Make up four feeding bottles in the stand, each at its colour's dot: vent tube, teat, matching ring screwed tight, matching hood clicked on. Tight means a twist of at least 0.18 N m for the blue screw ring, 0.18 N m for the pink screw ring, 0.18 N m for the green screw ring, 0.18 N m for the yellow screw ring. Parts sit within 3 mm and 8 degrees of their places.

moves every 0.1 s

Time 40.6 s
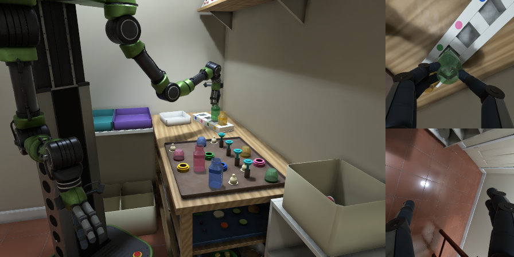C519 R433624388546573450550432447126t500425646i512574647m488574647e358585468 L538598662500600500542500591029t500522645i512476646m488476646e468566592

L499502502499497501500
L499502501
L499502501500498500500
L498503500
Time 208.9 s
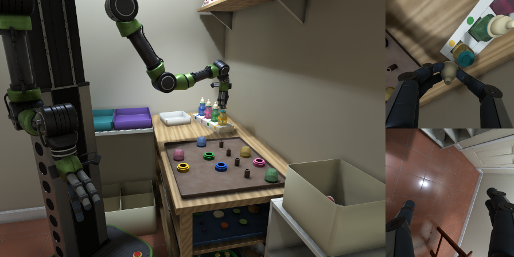C519 R433601388546573450550432447126t500425646i512574647m488574647e358562468 L548594636500600500545500589020t500519645i512482646m488481646e465550578

L501510532
L500514516
L499511506
L499506501
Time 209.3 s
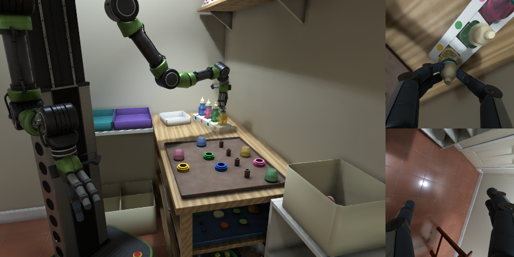C519 R433601388546573450550432447126t500425646i512574647m488574647e358562468 L548599644500600499543501590020t500519645i512482646m488481646e468547582

hold
hold
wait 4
L498498499
hold
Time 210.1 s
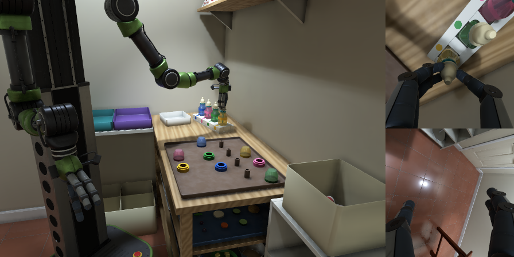C519 R433601388546573450550432447126t500425646i512574647m488574647e358562468 L548599644500600500543500590020t500519645i512482646m488481646e468547582

L498498499
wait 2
L498499499
L498500499499500500500
L497501499
L497502499498500499500
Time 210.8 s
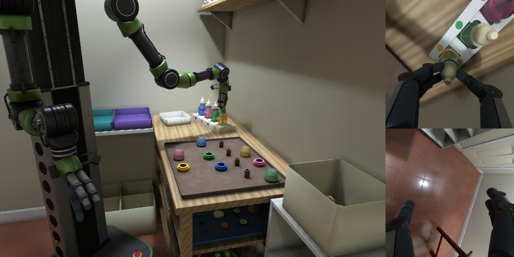C519 R433601388546573450550432447126t500425646i512574647m488574647e358562468 L548599644500600499543501590020t500519645i512482646m488481646e468547582

L497502499498500499500
L497502500
hold
L498501500
